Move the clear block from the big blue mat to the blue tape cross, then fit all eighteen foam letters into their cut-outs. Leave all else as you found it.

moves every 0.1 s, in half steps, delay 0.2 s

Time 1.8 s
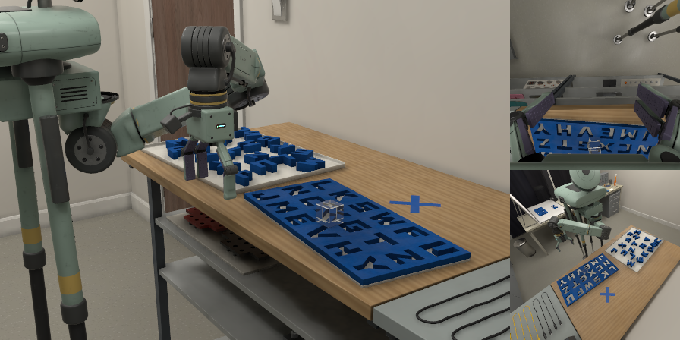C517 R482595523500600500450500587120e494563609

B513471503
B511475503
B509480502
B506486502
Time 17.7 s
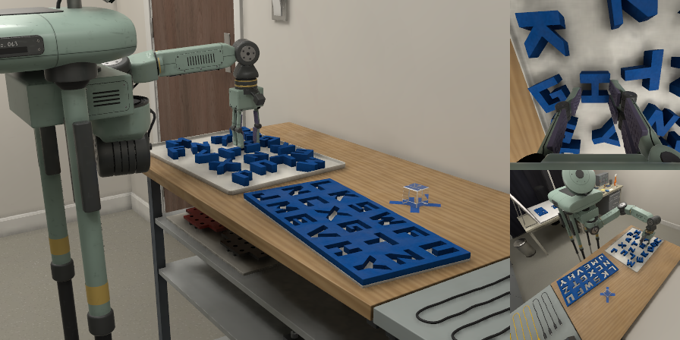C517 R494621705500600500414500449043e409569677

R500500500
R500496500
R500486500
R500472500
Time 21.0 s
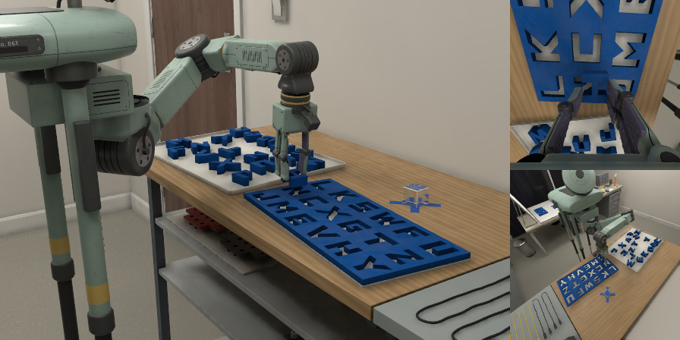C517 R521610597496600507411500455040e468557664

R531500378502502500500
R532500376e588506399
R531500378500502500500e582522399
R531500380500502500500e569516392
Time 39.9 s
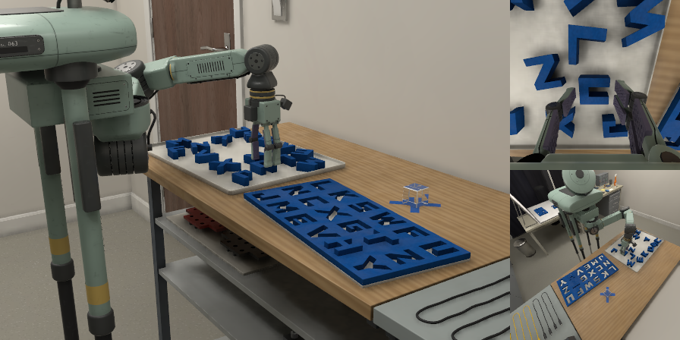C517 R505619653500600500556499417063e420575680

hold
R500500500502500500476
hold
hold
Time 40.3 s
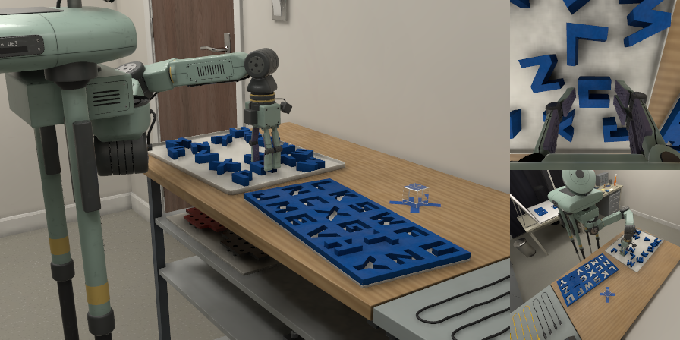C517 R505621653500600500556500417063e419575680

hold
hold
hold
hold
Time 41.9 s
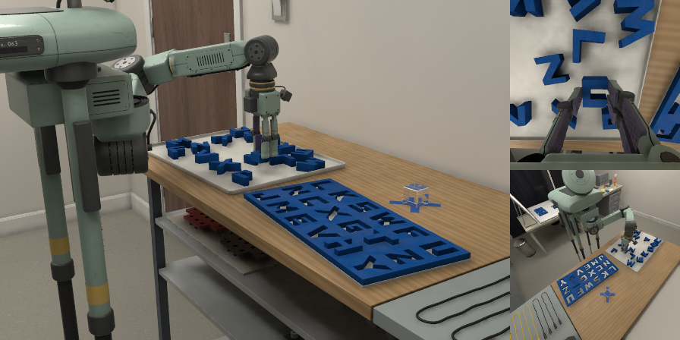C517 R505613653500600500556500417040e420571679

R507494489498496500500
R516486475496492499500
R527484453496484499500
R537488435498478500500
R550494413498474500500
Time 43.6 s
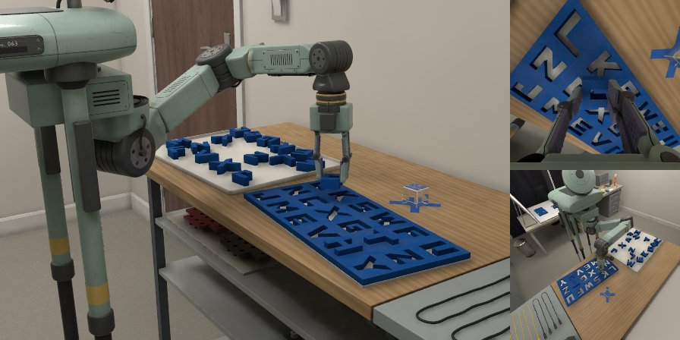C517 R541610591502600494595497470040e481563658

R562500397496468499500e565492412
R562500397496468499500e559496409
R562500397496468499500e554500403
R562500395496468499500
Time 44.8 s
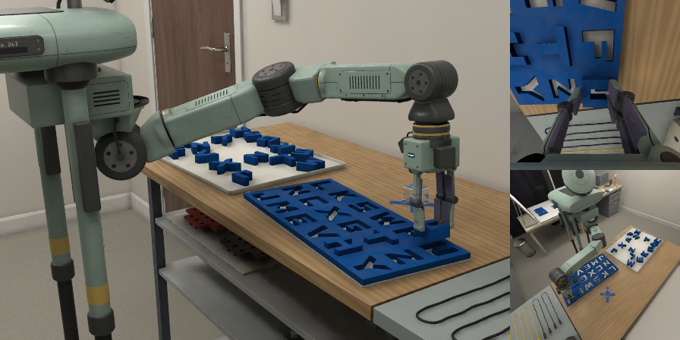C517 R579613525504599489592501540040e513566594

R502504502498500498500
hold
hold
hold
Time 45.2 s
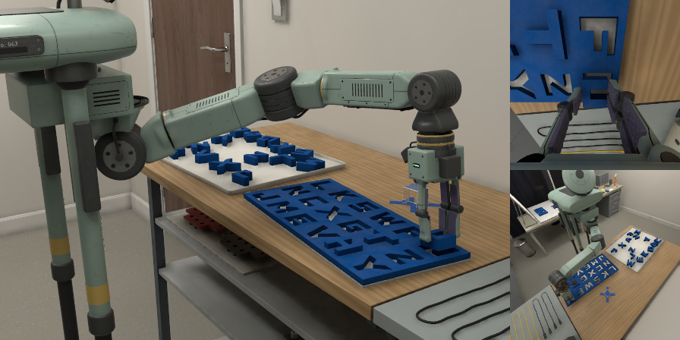C517 R580616523505599488591500542040e513567594

hold
R500502500
R500504502
R500506502
R500506502
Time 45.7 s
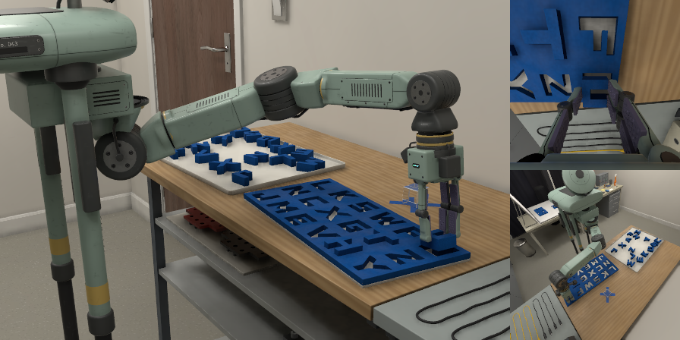C517 R580616523506599488591500542040e513567594

R500506502
R499504506
R499502506503500503500
R500502500509500506500
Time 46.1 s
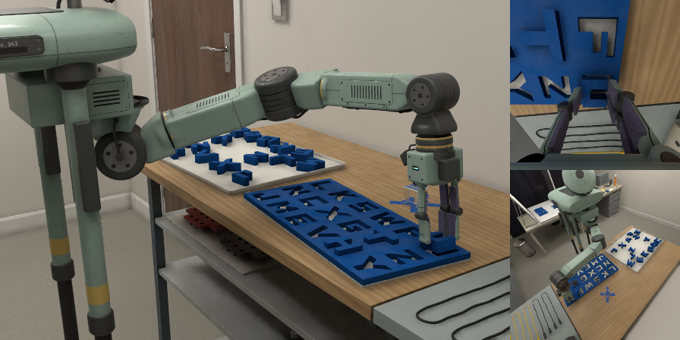C517 R580617524506599488591500542040e514568595

R501506496515500507500
R501506494517500508500
R501508494513500505500
R501510496508500502500
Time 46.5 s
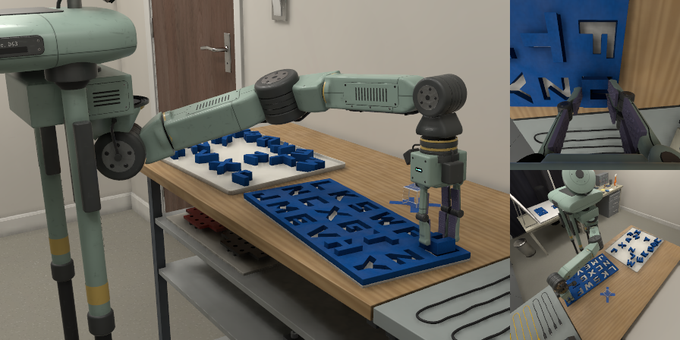C517 R580618524502600495591501542040e514568590

R502510498
R502510500
R500508500500500500519
hold
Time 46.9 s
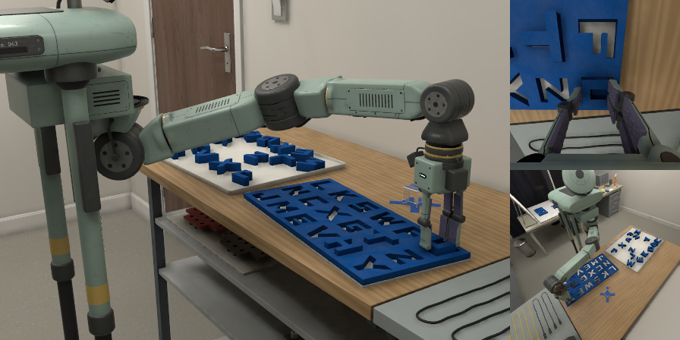C517 R581620523500600500591500542040e514570583

hold
hold
hold
hold
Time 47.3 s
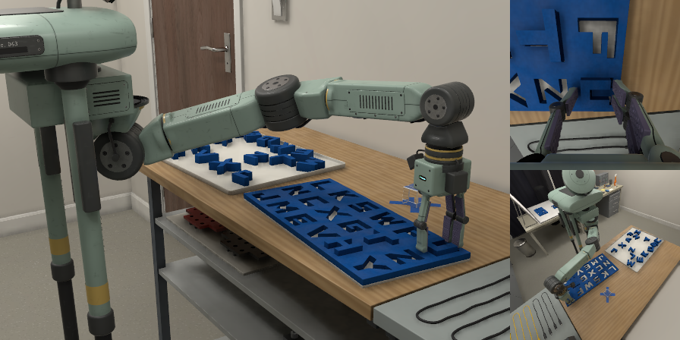C517 R581621523500600500591500542060e514570583

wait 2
R500488500
R500474500
R495466505500504500500
R488468516500508500504
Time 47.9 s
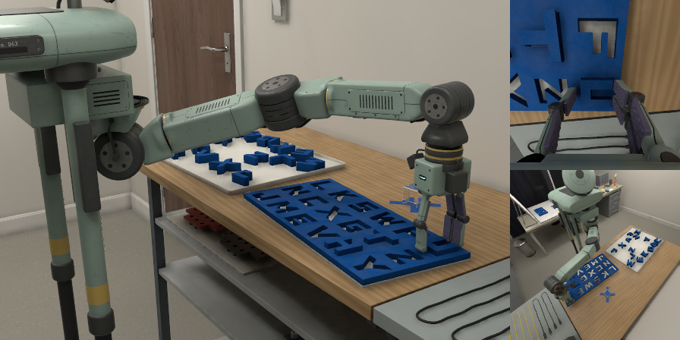C517 R581620523500600500591500542060e514570583

R477468540500514500500
R461470563500520500500
R446480586500524500500
R434490602500528502500
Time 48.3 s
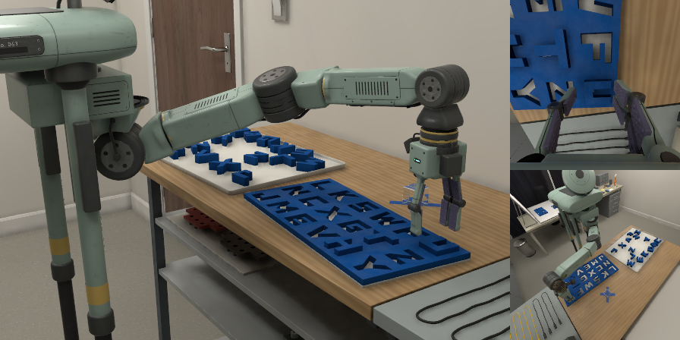C517 R578613527500600500593500536063e513565588

R431496610500530502500
R428500611500532502500e454490633
R429500609500532502500e448498622
R431500610501530504500e442500612
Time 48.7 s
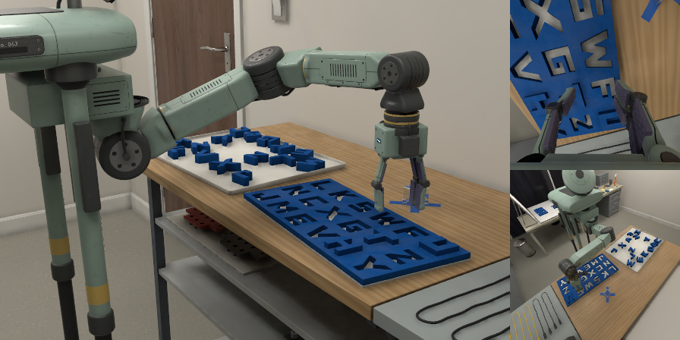C517 R565610547501600500598499518064e507559616

R431500610501530504500e436502605
R431500610502530502500e428508601
R431502610500530502500
R431500610499530504500
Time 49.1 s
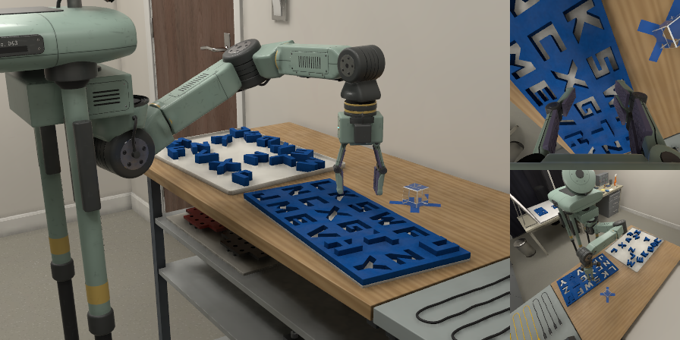C517 R550610571501600500600499495064e494558642

R430500611501532504500
R431500608502532502500
R431502610502530502500e402536570
R431500610500530502500e400542562
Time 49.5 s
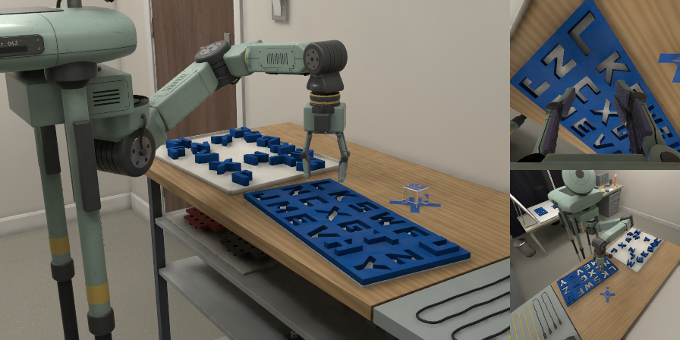C517 R535610594501600500596499472064e475561661

R430500611500532502500e388530553
R431500610502530502500e379508539
R428500611502530502500e373502527
R431500608500530502500e376500515
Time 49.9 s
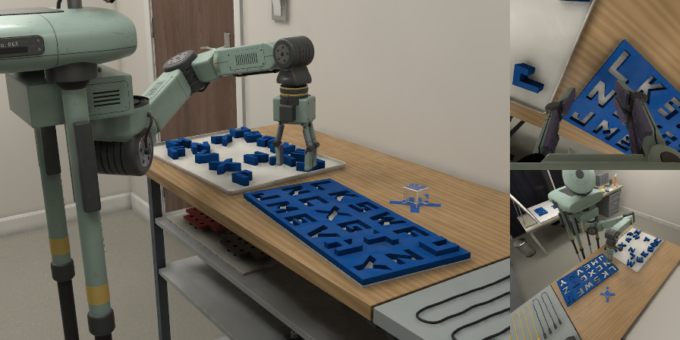C517 R520610617501600499587499451064e453569675

R431500608500530502500e377490501
R430500611502532500500e382502496
R431500610502530500500e390496486
R431500610502530502500e398496481
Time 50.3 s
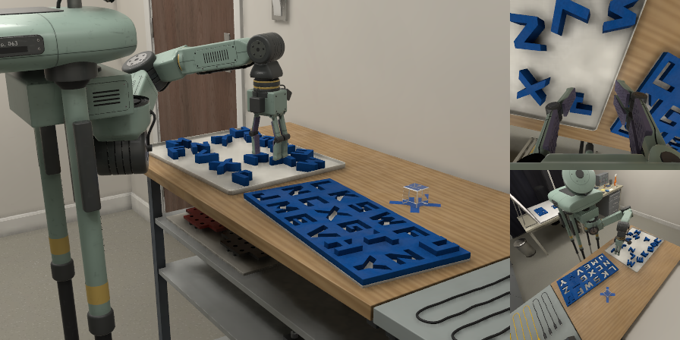C517 R507610638500600499576499435064e425568679

R431500610502530502500e405492475
R431500610500530500500e417508477
R431500610500530500500e428500474
R433500608502530500500e440498474
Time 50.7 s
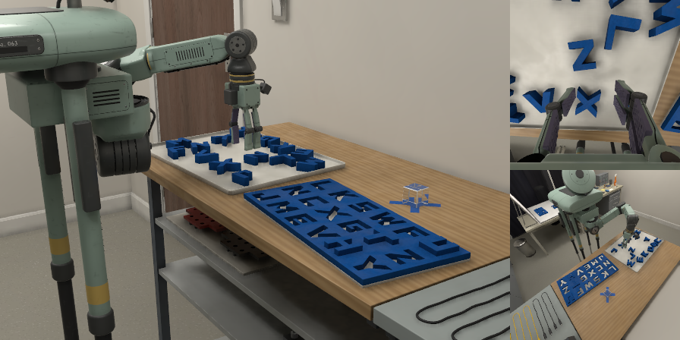C517 R492610661500600500559500420064e403568675

R433500608502532500500e452498477
R434504604502530500500e462490477
R441508591502526500500
R456510570502520500500
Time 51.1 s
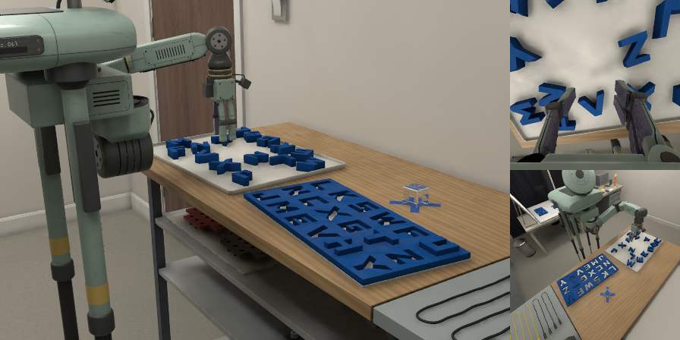C517 R476610687500600499537499407064e389569670

R471512547502514500500
R484512527502508500500
R496508509502504500500
hold
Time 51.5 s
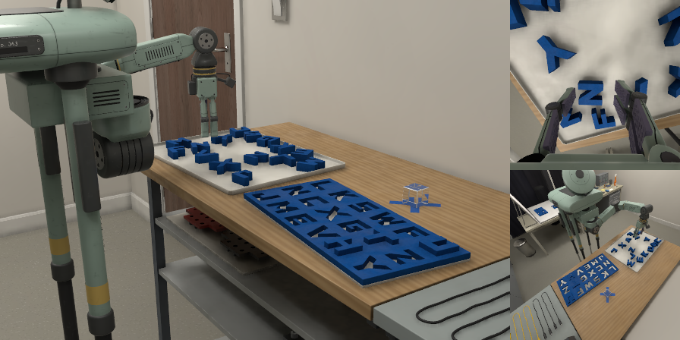C517 R466612702500600499523499403064e384571668

hold
hold
R500520498
R500540498
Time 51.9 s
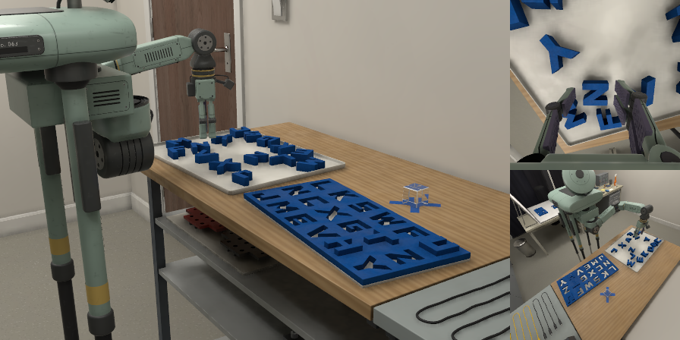C517 R465613704500600500521500402064e384571668

R500542500
R500528500
R500514498
hold
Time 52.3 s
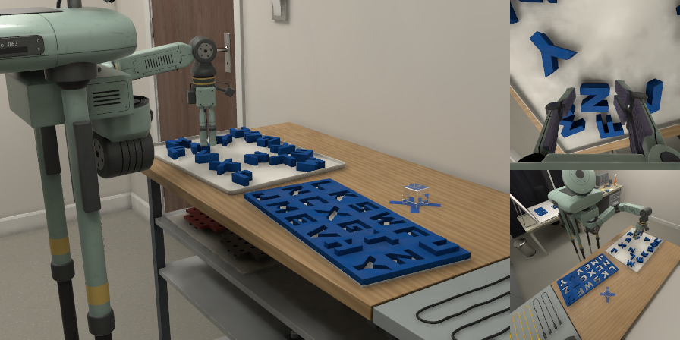C517 R465618704500600500521500402064e383574668

hold
R500500502500500500475
hold
R500500500
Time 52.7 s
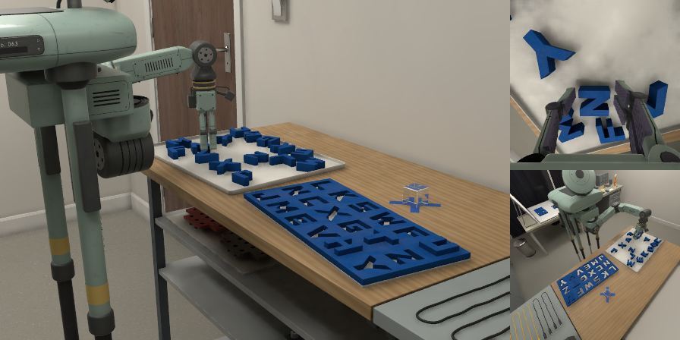C517 R465621704500600500521500402064e383575668

hold
hold
R500500500
hold
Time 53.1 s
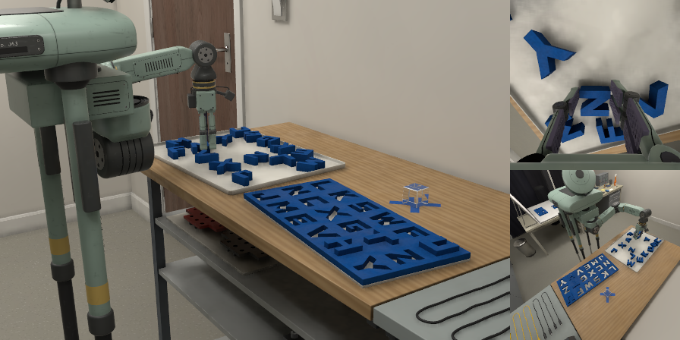C517 R465621704500600500521500402049e383575668

hold
hold
R500498500
R500492500
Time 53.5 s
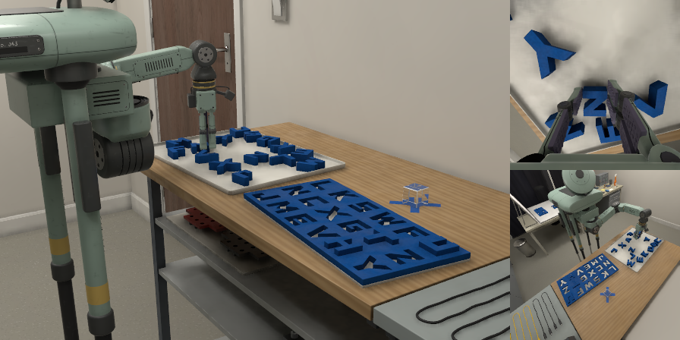C517 R465621704500600500521500402040e383575668

R500478500
R500468500
R500468500
R500474500
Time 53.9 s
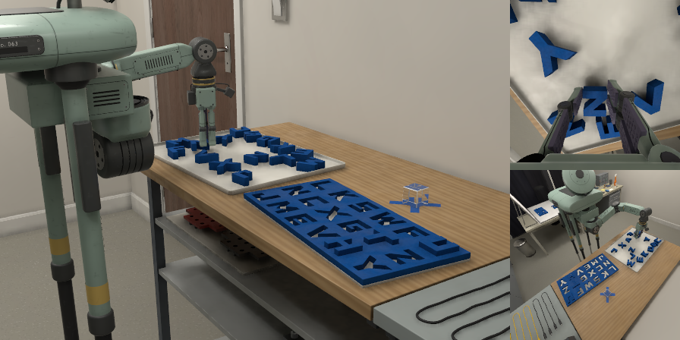C517 R465619704500600500521500402040e383574668

R500484500
hold
hold
hold
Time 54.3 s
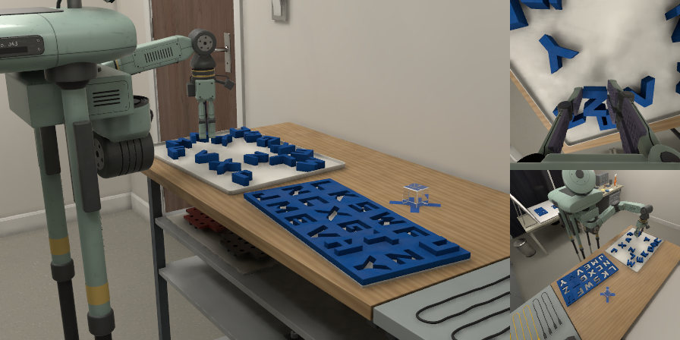C517 R465613704500600500521500402040e384571668

R507494489500492502500
R515486477502484502500
R528484455504474501500
R537488436504466501500
R549492419502456500500
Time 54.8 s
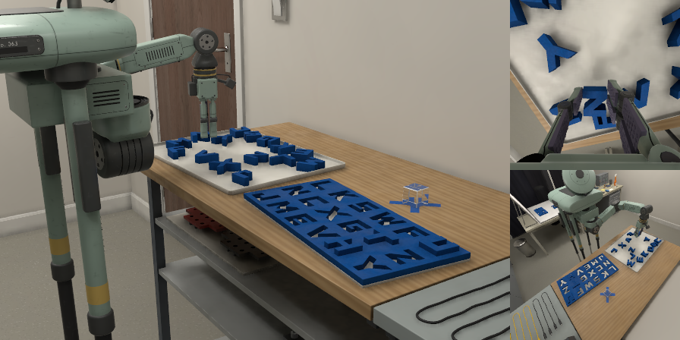C517 R466612702499600500526501404040e385570668

R558496406502448498500
R560500397504444499500e538466504
R560500397502444498500e550482515
R562500395502444498500e562500526
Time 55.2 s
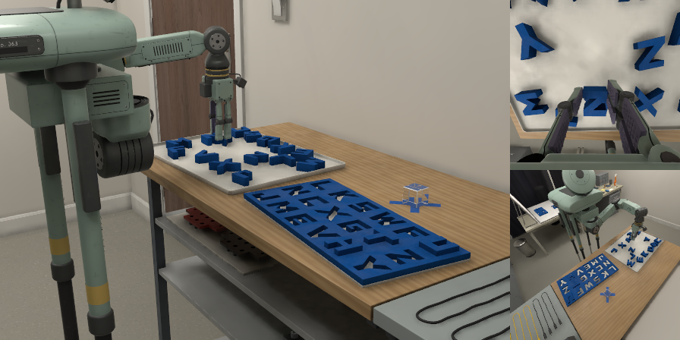C517 R476610685498600503555503417040e389562667

R562500395502444498500e572496524
R562500395502444498500e579496524
R562500397503444497500e592496520
R561500399503444497500e595490513
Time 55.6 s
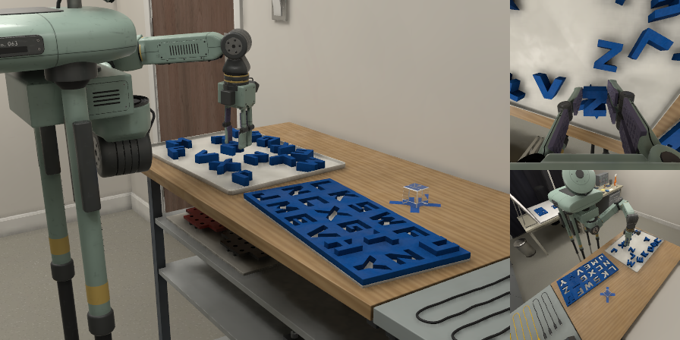C517 R488610666497600505581505441040e402559671

R562500395503444497500e608494510
R562500395503444497500e620504506
R562500395503442497500e622498494
R561502399505444495500e620496484
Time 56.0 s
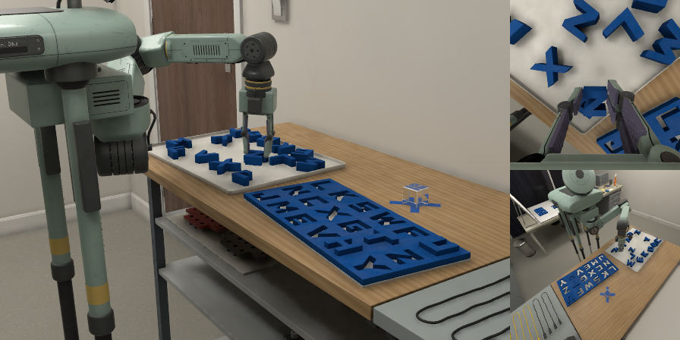C517 R502610641496600507599505484040e423557674

R559506400505446495500e611482469
R549514419503454497500e591484467
R537518436503462497500e577504476
R520522464503478497500e549518490
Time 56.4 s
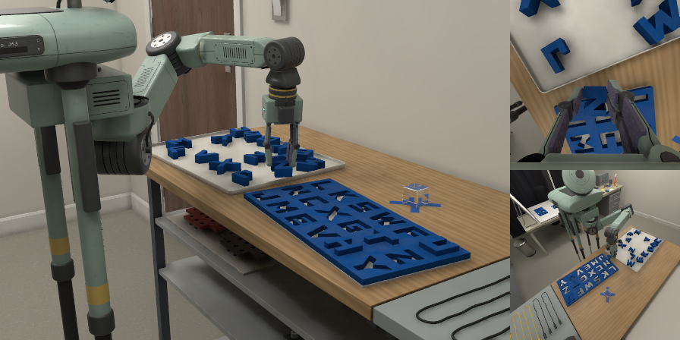C517 R514610621496599510598502520040e449555671

R509522488502490498500
R502514500
hold
hold
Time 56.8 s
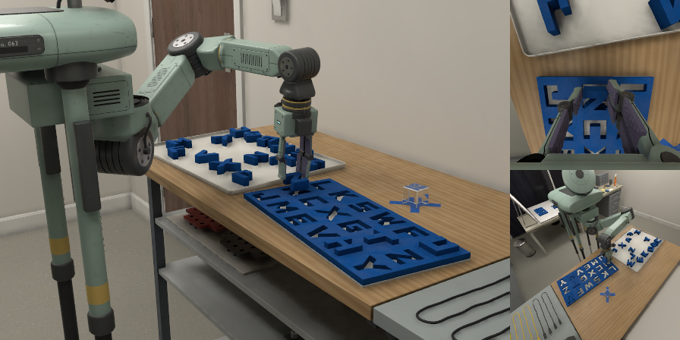C517 R521615610495599512591500542040e460556667

hold
R500500500
R500504500
R500506500
R500506500
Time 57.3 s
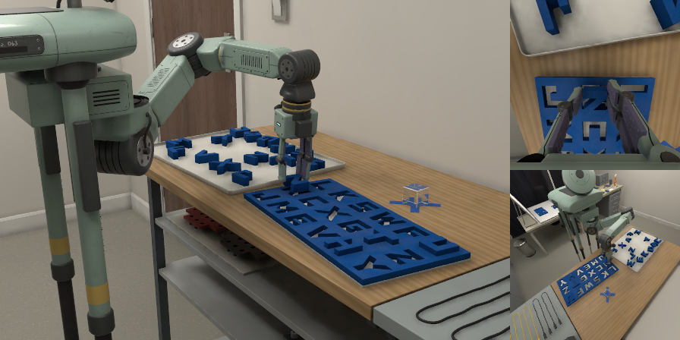C517 R521616610495599511591500542040e460556667

R500504498
R503502495
R503502495496500499500
R500504500491500496500
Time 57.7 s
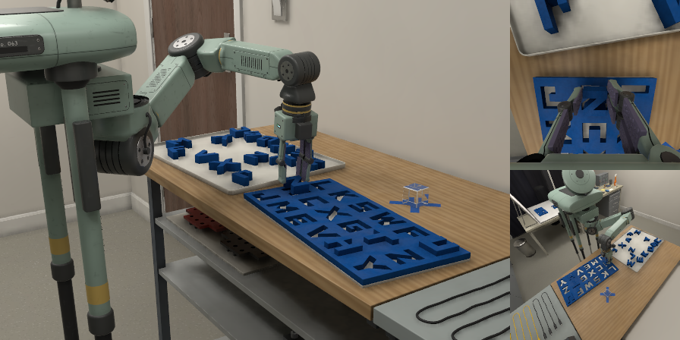C517 R521617610495599511591500542040e460557667

R499508504485500493500
R499510504483500492500
R499510504487500493500
R499510504
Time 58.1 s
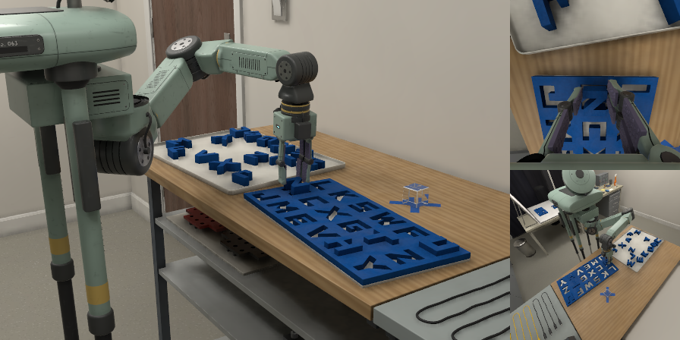C517 R521617610497600506591500542040e458559670

R500510502
R500510500
R500510500500500500519
hold
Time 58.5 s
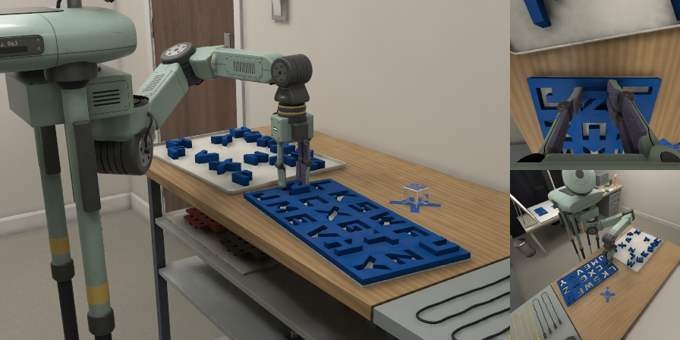C517 R521620610500600500591500542040e454563672

hold
hold
hold
hold
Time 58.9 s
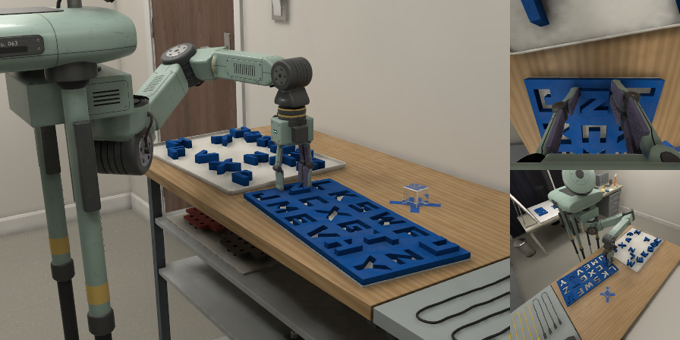C517 R521621610500600500591500542055e455563673

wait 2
R500486500
R500474502500502500500
R499472506500510500500
R499474512500518500504
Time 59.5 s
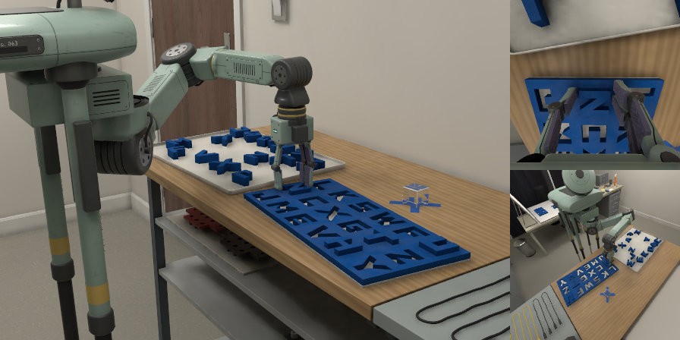C517 R520621611500600500591500542059e454563672

R501474533500530502500e490518510
R500474553500544502500
R502482574500558500500
R503488589500566500500
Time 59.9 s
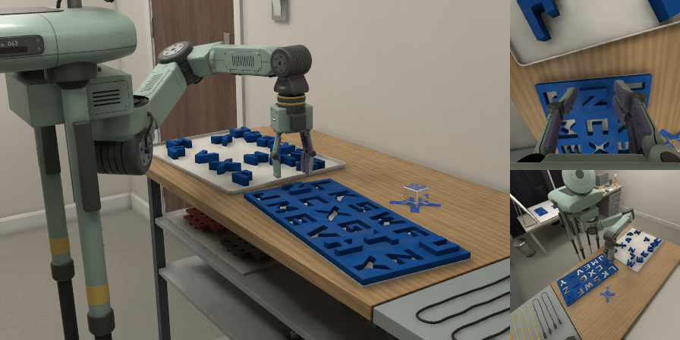C517 R520614614500600500596500529063e453563673

R500496592500568500500e458516515
R501498595500570500500e455504510
R501500595502570500500e458494505
R501502597502570500500e466500505
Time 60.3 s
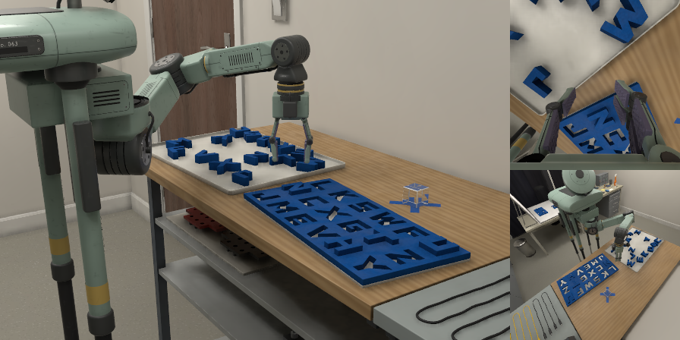C517 R521611629500600499600500490063e445570677

R501502597502570498500e465492502
R502502591500568498500e470500504
R501504578500560500500e483504502
R501508562502546500500e486492499
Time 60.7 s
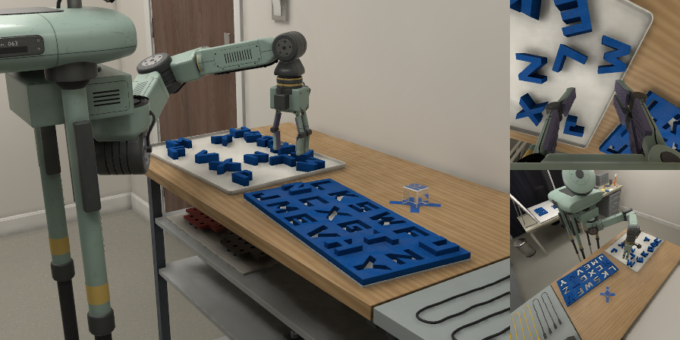C517 R521611652500600499578500437063e437570679

R501510541502532498500e488488497
R501506523502518498500
R500506510500508500500
hold
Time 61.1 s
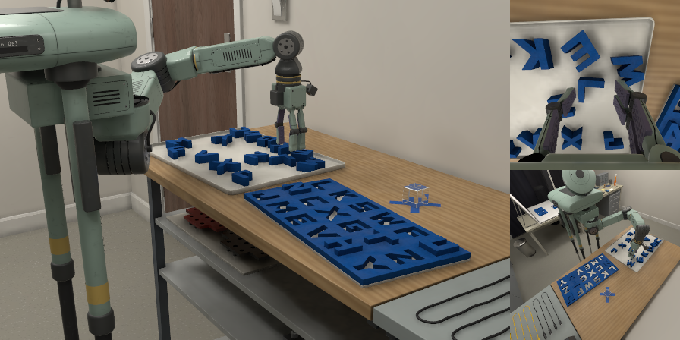C517 R521612666500600500551500414063e434569679

hold
hold
R500520498
R500540498502500498500
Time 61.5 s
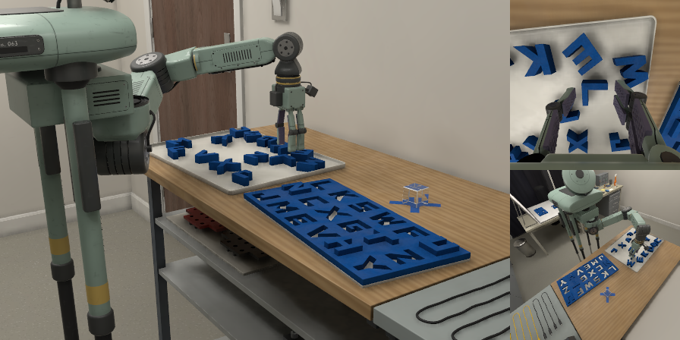C517 R521613667500600499548500412063e433569679

R500540500
R500528500500500500500
hold
R500504500
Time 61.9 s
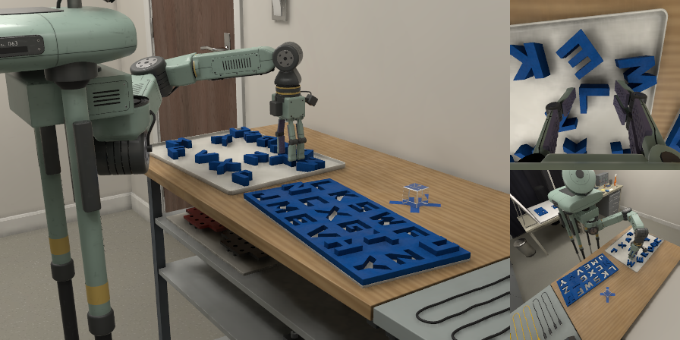C517 R521620667500600500548500412063e433572680

R500500500
R500500500500500500476
hold
hold
hold
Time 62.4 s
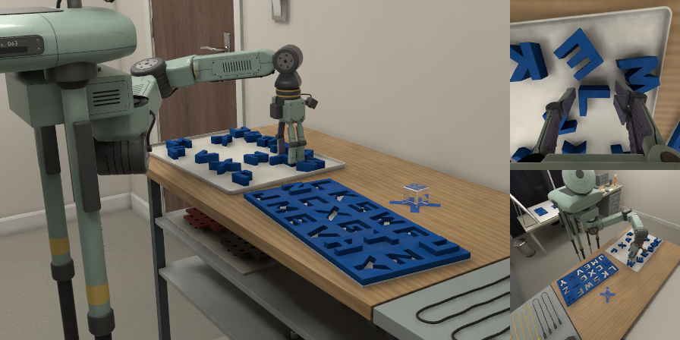C517 R521621667500600500548500412062e433573680

hold
hold
hold
hold
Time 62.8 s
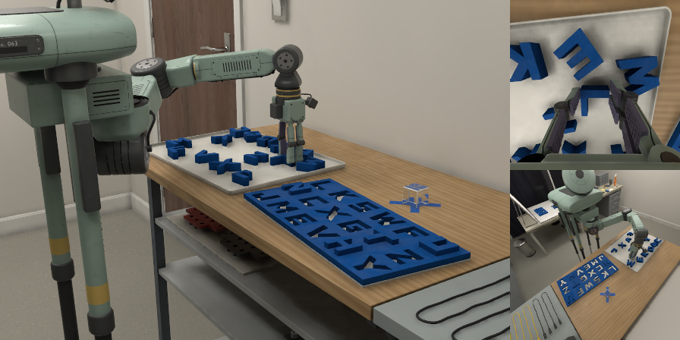C517 R521621667500600500548500412045e433573680

R500500500
R500496500
R500486500
R500472500
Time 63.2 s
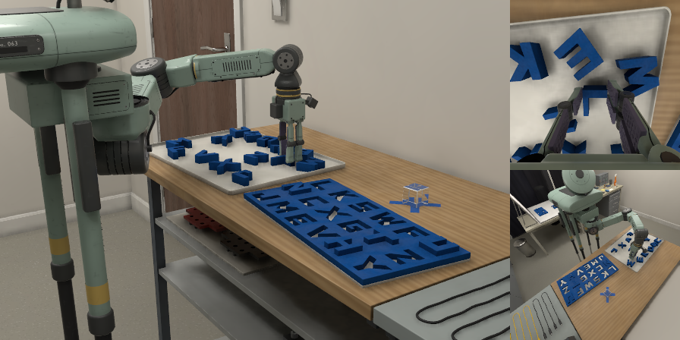C517 R521621667500600500548500412040e433573680

R500466500
R500470500
R500482500
R500490500
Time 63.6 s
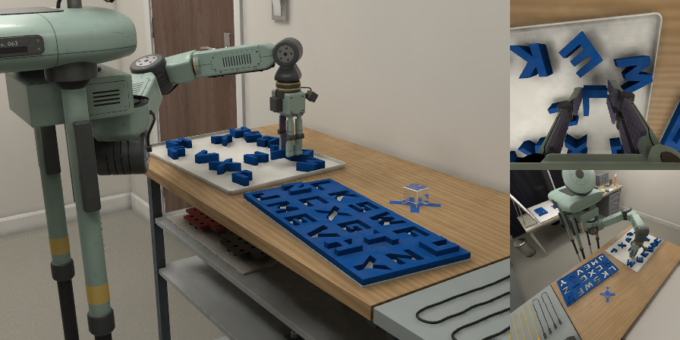C517 R521616667500600500548500412040e433570679

hold
hold
hold
R504494493502492500500
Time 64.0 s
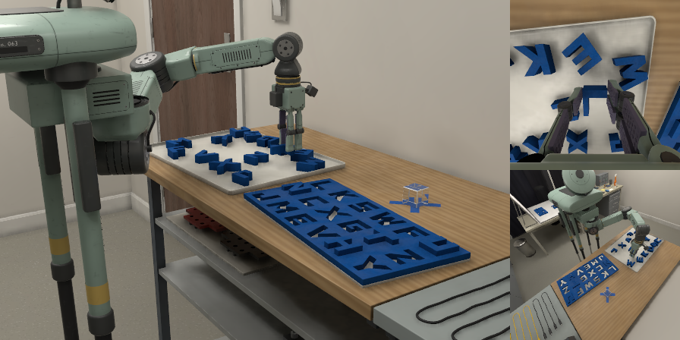C517 R521613667500600500548500412040e433569679

R506488483504480501500
R512486464504466501500
R516488448504456501500
R522492431504444501500
